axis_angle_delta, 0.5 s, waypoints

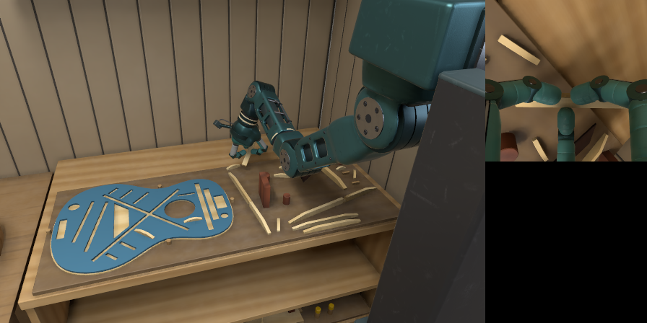R 671 55 69, 43 -20 -88, 33 -87 36, 17, tips 0 -15 135, 12 7 135, -18 10 138. Base. Camera -330 361 665, 82 -24 -52, -28 -96 0

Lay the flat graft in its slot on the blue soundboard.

position: -1.4 3.9 1.2; rotation: -0.44 -0.21 0.87 55.0; gripper: 0.2; thumb: 0.0 0.1 -0.1; index: -0.2 -0.1 -0.1; middle: 0.7 -0.4 -0.5
base: 0.0 0.0 0.0
